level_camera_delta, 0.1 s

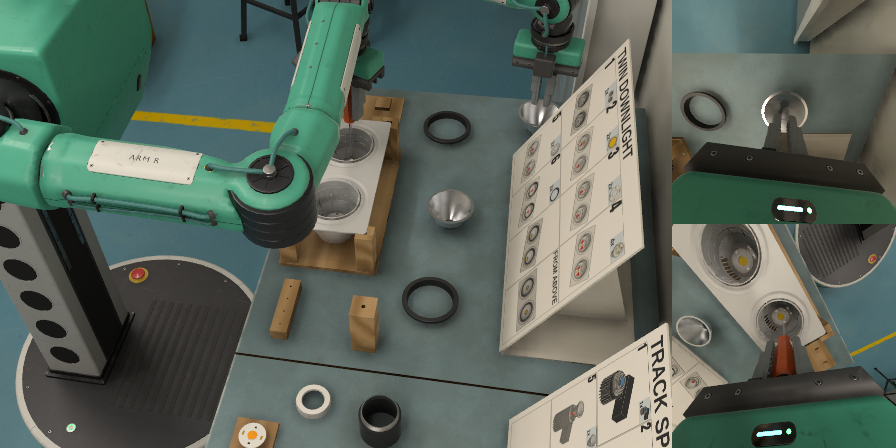R -36 917 1085, -2 100 -1, -83 -1 56, 25. L 300 987 1173, 0 100 0, 93 0 -36, 9. Base. Camera 1868, -5 74 67, 100 6 0

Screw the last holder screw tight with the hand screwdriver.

R500500500500500500475 L500500500500500500501 B500500500
